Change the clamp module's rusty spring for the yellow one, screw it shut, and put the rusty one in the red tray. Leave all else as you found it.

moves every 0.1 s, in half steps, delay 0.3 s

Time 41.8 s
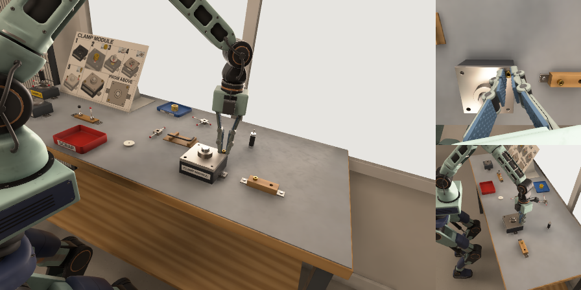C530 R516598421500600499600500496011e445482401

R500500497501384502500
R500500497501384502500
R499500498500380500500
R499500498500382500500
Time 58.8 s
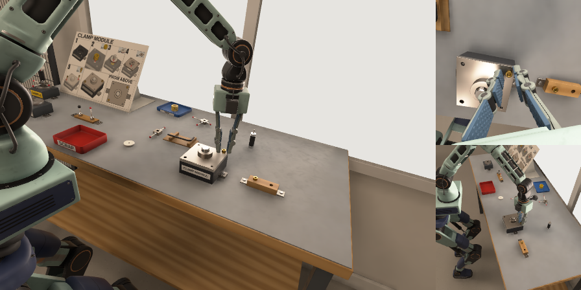C530 R515598421500600499600500492021e445481399

R500500500
hold
R498500501500500500500
R498500501500492500500
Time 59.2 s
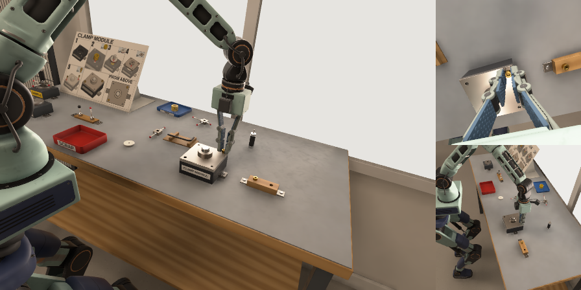C530 R516598422499600500590500456011e444482402

R498500501500450500500
R498500501500406500500
R498500501500384500500
R498500501500380500500
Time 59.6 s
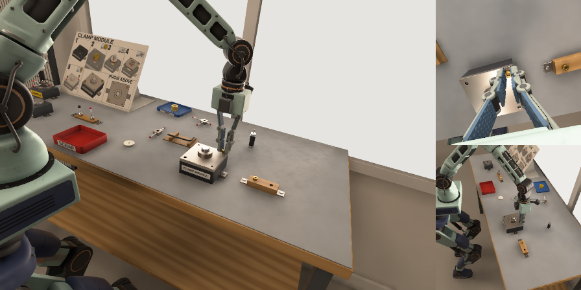C530 R516598422500600499591500459011e444482402

R498500501501380502500
R497500500501382502500
R498500501501384502500
R498500501500382500500
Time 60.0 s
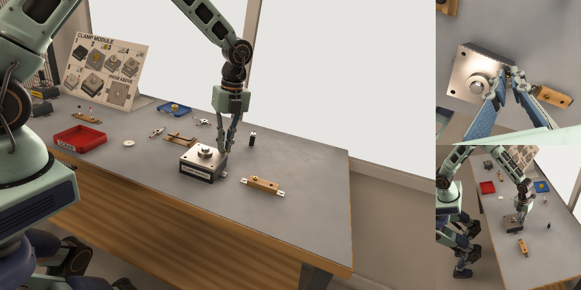C530 R515598421501600499593500536011e446480396

R498500501500382500500
R498500501500382503500
R498500501500382503500
R498500501500382500500
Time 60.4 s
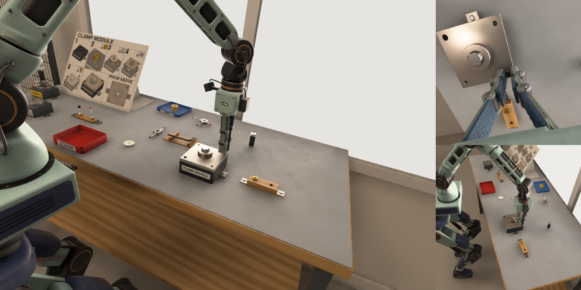C530 R515598420501600500530500596011e450479390

R500500500500380500500
R499500498501382502500e522502463
R499500498501384502500
R497500500501380502500
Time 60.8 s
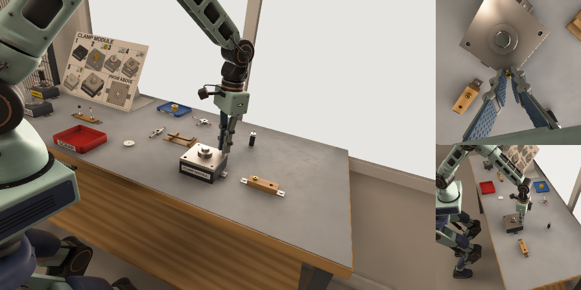C530 R516597419501600500434501575011e454478383

R497500500500382500500
R497500500500382500500
R497500500498382501500
R497500500498382501500
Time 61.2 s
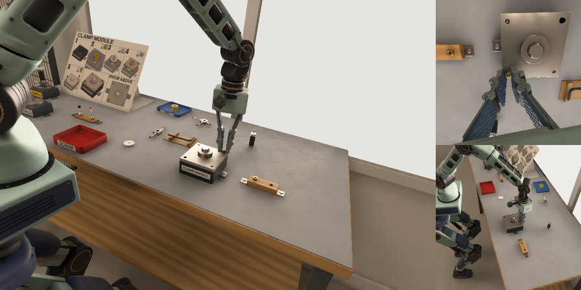C530 R517597419501600501400500507011e458479377

R497500500501382502500
R497500500501384502500
R497500500501398502500
R497500500500420500514
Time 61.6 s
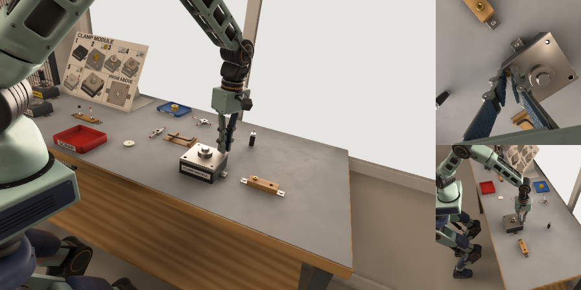C530 R518597420500600500432500427011e461480371

R497500500500456500510
hold
hold
hold
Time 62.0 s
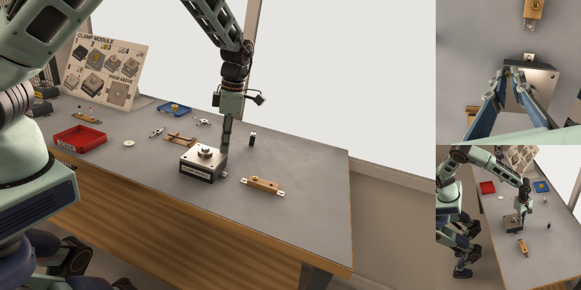C530 R517597421500600500501500400012e464482366

hold
R500502500498550501500
R500502500500600500500
R501498502500616500500
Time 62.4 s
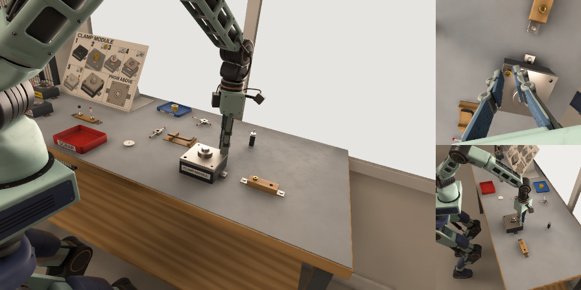C530 R517597421500600500507500400021e465482365

R499498498500620500500
R500500500500618500500
R500498500500616500500
R500498500500618500500
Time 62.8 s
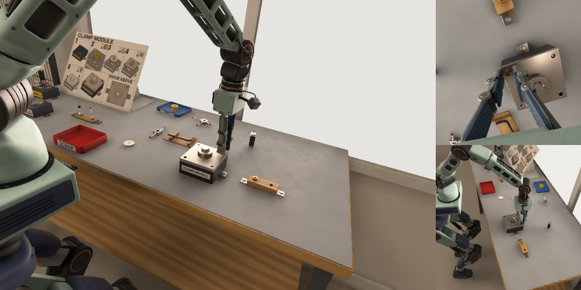C530 R517597420499600501441500420021e462481370

R500498500500618500500
R500500500500620500500
R500500500500618500500e488498524
R498500501498618501500e488500524
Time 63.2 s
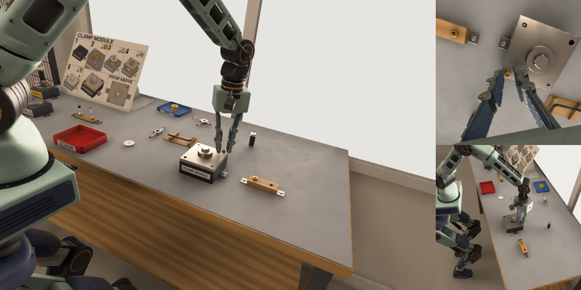C530 R517597419500600501400500496021e458479376

R500502503500618500500
R501502502500620500500
R500500500500620500500
R500500500500616500500
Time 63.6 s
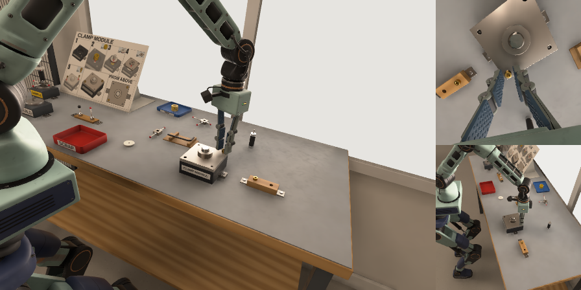C530 R516597419500600500435500576021e455478381

R500500500500618500500
R500500500500618500500
R500500500500618500500
R499500498500618500500
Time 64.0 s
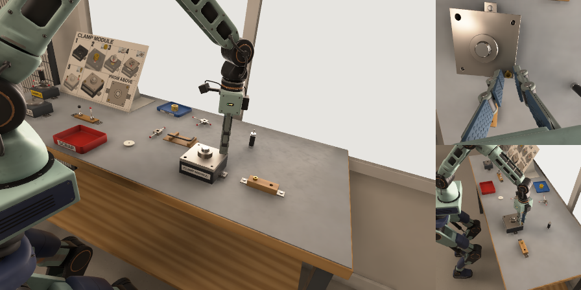C530 R515597420501600500519500598021e451478388

R499500498500618500500
R500500500500618500500
R501500502500614500500
R502500499498600501500
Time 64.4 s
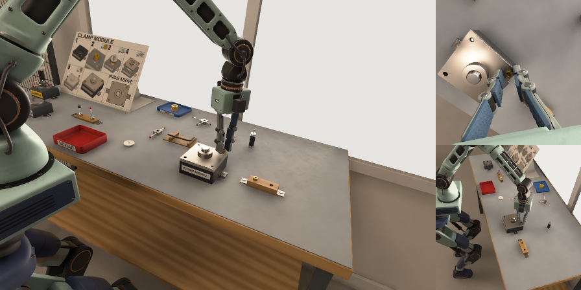C530 R515597421500600500589500546021e447479394

R500500497498578501479
R502502499500546500500
hold
R498500501
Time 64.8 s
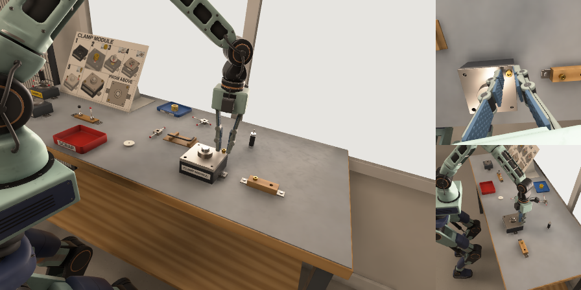C530 R516597421499600499595501469021e444481401

R498500501499492498500
R498500501500450500500
R498500501500404500500
R498500501500384500500
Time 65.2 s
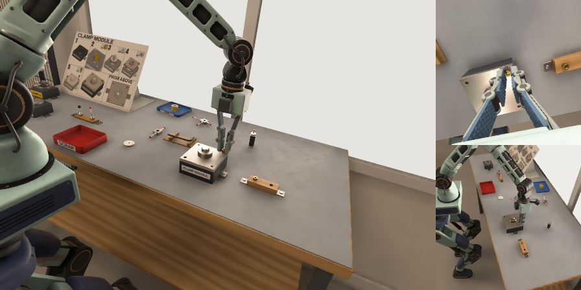C530 R516597421499600499590500457011e444482402

R497500502501384502500
R496500501501380502500
R496500501501380502500
R496500501500380503500
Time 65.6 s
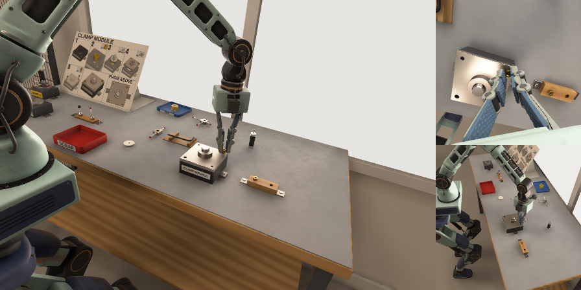C530 R515597421501600499597500525011e445480398

R496500501500382503500
R494500499500382503500
R493500500500380503500e520496463
R494500499500382503500
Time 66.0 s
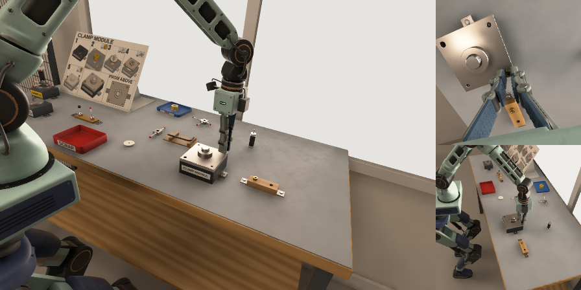C530 R515597420501600499541500591011e449479391

R494498499500380503500
R494498499500380503500
R496498498500380503500
R496498498500380503500
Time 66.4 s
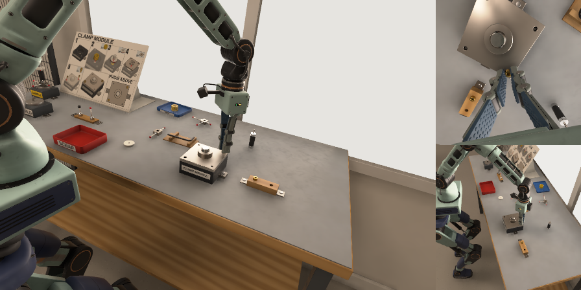C530 R516597419501600500454501589011e453478385

R496498498501382502500
R496498498500380500500
R496498498500382500500
R496498498498380501500
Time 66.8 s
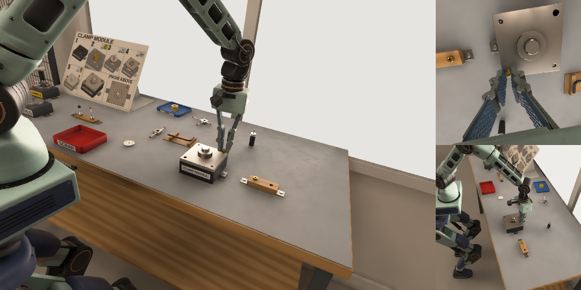C530 R517597419501600501402500518011e456478379

R497498500498382501500
R497498500500380503500
R499500498501382502500
R499502498501390502500
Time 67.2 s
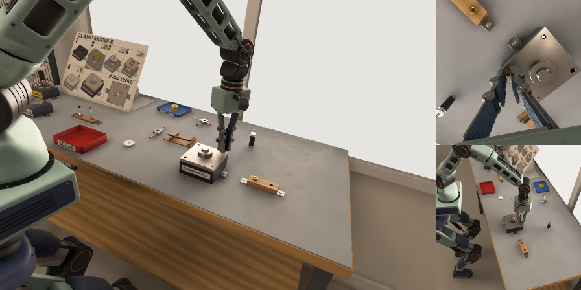C530 R517597420500600500424500435011e460479373

R500500500500404500500
R500496500500442500500
R500490500
R500478500500498500500
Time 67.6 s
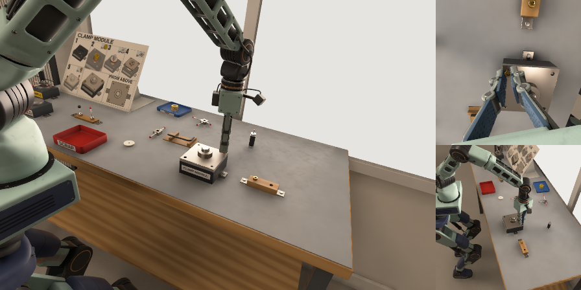C530 R517597421499600500499500400011e464481366

R500470500
R500478500
hold
hold
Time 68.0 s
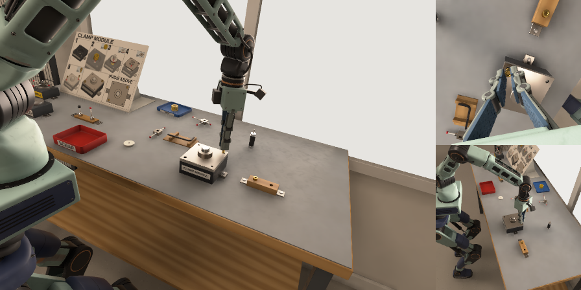C530 R517594421499600500516500401011e464481364

hold
R522488483500506500500
R548478464500514500500
R569484448501516502500
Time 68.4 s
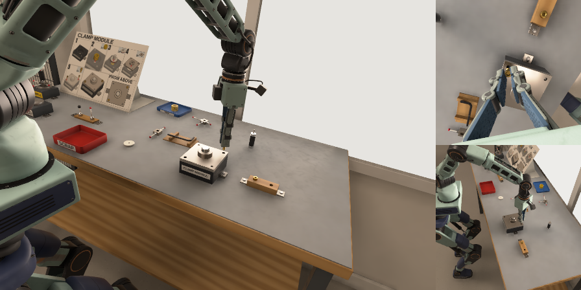C530 R517592421499600500516500401011e463480364

R581498441500516500500
R586508438500516500500
R584516439500516500500
R576526445499514498500
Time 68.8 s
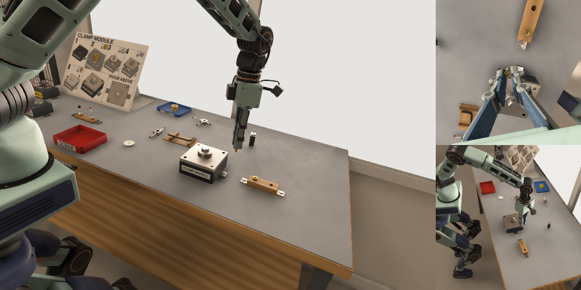C530 R528589413499600500507500400011e465482361

R570534450499514498500
R552538463500516497500
R535540476500514497500
R517526492500508497500
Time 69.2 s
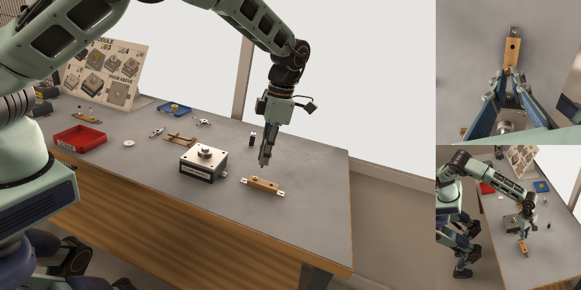C530 R546593400498600500495500400011e474491358

hold
hold
hold
R500514500
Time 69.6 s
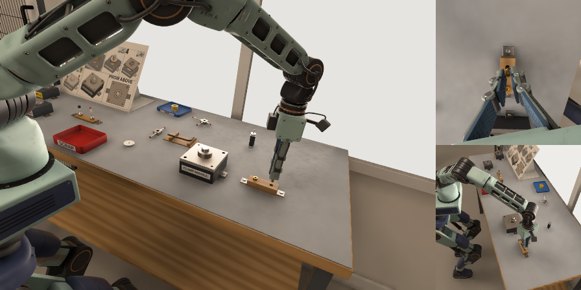C530 R553600396499600501487501401011e479498357

R501526502e510514497
R500530503e510516497
R500522503e507510500
R500514500
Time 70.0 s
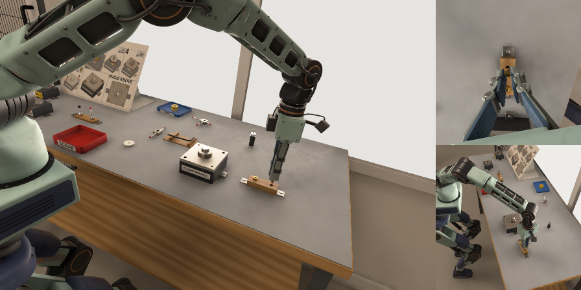C530 R553602396499600501487501401011e480499357

R500510500
hold
hold
hold
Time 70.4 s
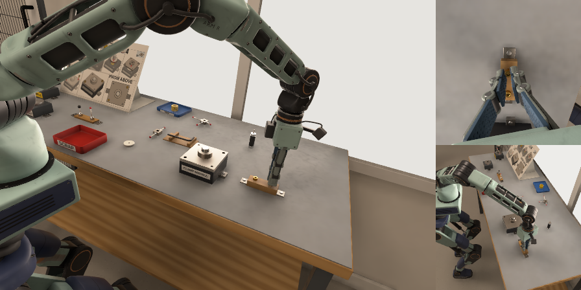C530 R553606396499600501487501401011e481500357

R502500499500500500515
hold
R500500500
hold
hold
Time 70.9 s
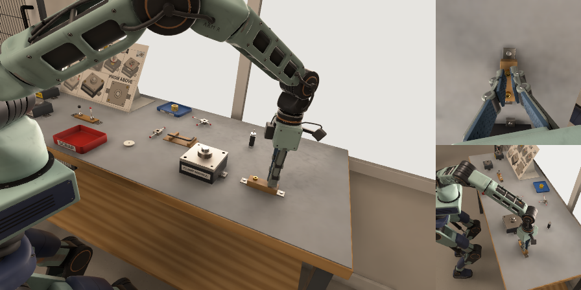C530 R553606396499600501487501401011e481501357

hold
hold
hold
hold
hold
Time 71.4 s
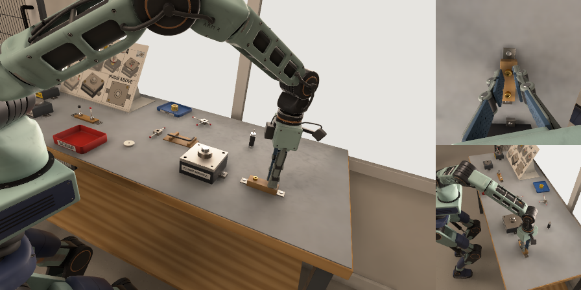C530 R553606396499600501487501401025e481501357

R500492500
R502480499
R491462502500504500510
R473448508500508500500
R452444519500512500519
R432450529498514501500
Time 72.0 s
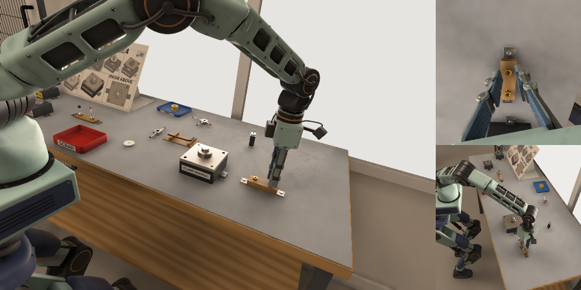C530 R553604396499600501487501401026e481500357

R418460537498512501513
R413472538498512501500
R413480538501512502514
R410484537501512502500
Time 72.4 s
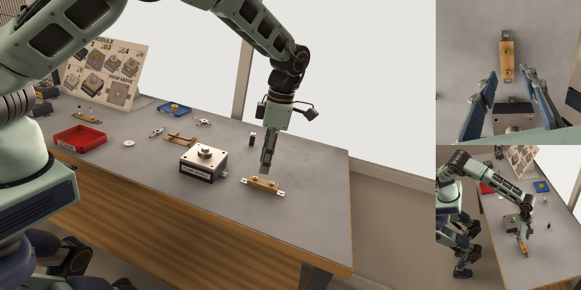C530 R543593399500600501479501402046e472489357

R405488537500514503500
R404494535498514501500
R414504532498512501500
R435514527501512502500
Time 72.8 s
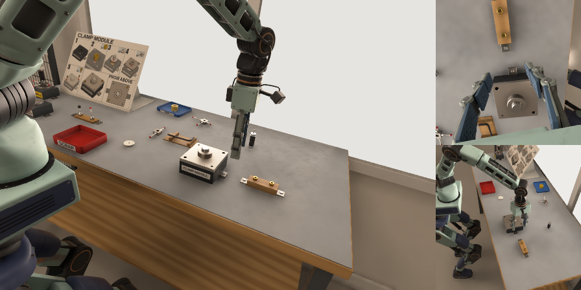C530 R524588408500600501470501405066e460477360

R460518517501510502500
R483510508
hold
hold
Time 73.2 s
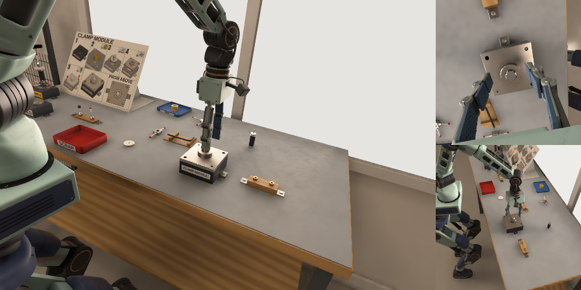C530 R504589415500600500459501409066e450471364

hold
hold
R499516498
R498530497
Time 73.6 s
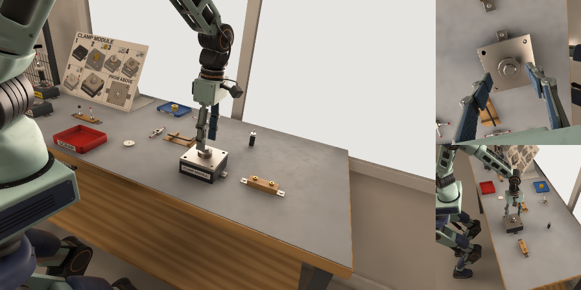C530 R503590415500600500458500409066e450471364

R499534498
R500528500
R497520500
R497510500
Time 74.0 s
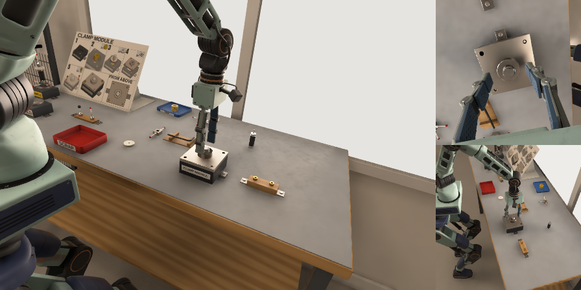C530 R503593415499600500458500409066e452472365

hold
hold
R501500502500500500460
R501500502500500500460
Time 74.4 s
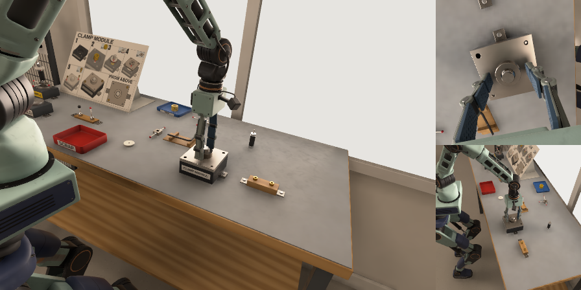C530 R503598415500600500458500409066e454473366

R500500500500500500460
R499500498500500500460
R500500500500500500460
R500500500500500500490
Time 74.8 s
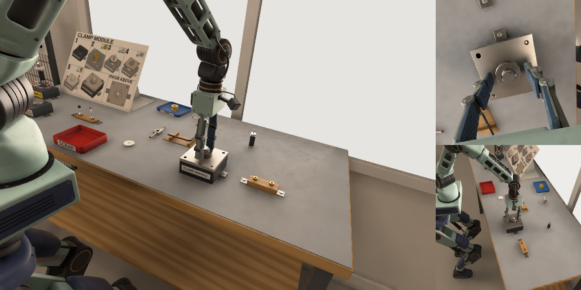C530 R503598415500600500458500409057e454474366

R500500500500500500490
R500500500500500500490
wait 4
R502492499
R503482500
R501466502
R500452500
